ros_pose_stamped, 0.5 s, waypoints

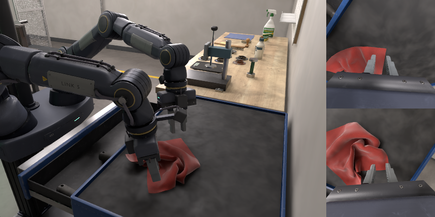R 687 -214 157, 18 11 -98, 52 -85 0, 26. L 664 -4 156, 15 -15 -98, 71 71 0, 26. Camera 894 -634 572, -36 81 -46, 91 42 1
right_pose: {position: {x: 0.6870, y: -0.2143, z: 0.1567}, orientation: {x: -0.958, y: -0.268, z: -0.101, w: 0.030}}
right_gripper: {position: 0.0262}
left_pose: {position: {x: 0.6638, y: -0.0041, z: 0.1559}, orientation: {x: 0.380, y: 0.919, z: -0.040, w: 0.097}}
left_gripper: {position: 0.0260}

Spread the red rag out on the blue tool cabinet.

right_pose: {position: {x: 0.6864, y: -0.2210, z: 0.1219}, orientation: {x: -0.958, y: -0.268, z: -0.101, w: 0.030}}
left_pose: {position: {x: 0.6627, y: -0.0121, z: 0.1213}, orientation: {x: 0.380, y: 0.919, z: -0.041, w: 0.097}}
